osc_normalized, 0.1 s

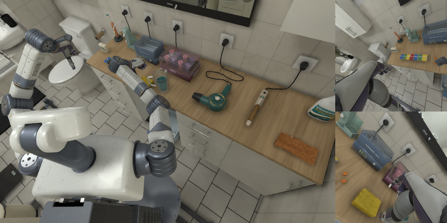R 698 -54 975, 7 -22 -97, 84 -52 18, 55, tips 15 0 124, 15 94 126, 7 44 74, -10 40 66, -21 39 59. L 615 254 1189, 0 0 -100, -98 -21 0, 96, tips 15 12 123, 21 -106 124, 4 -106 125, -13 -107 122, -28 -104 102. Base. Camera -94 -319 1756, 52 11 -85, -1 -99 -13

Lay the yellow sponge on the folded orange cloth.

[0.017, 0.008, -0.040, 0.006, 0.015, -0.032, -0.13, 0.000, 0.000, 0.000, 0.000, 0.000, 0.000, 0.000, 0.000, 0.000, 0.000, 0.000, 0.000, 0.000, 0.000, 0.000, 0.000, 0.000, 0.000, 0.000, 0.000, 0.000, -1.00, 0.000, 0.000, 0.000, 0.000, 0.000, 0.000, 0.000, 0.000, 0.000, 0.000, 0.000, 0.000, 0.000, 0.000, 0.000, 0.000, 0.000, 0.000]
